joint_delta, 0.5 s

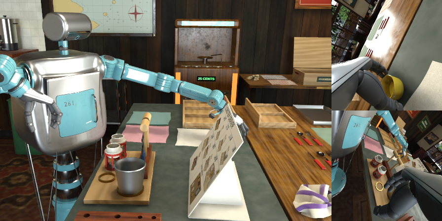R joints 109 80 -85 114 125 -78 -45, 377 -299 263, 0 0 -100, 17 99 0, 50, tips 16 14 125, 21 80 126, 4 79 125. L joints 72 46 -68 36 52 -46 16, 617 596 31, -9 24 -97, -93 -37 0, 80, tips 15 1 124, 21 -94 126, 4 -94 126. Torso joints 326. Base. Camera 1290 -779 601, -61 74 -28, 77 64 1

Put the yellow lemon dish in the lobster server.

R500500500500500500500501t500500500m500500500 L500500500500500500500482t500490500i500508500m500510500 B500500500
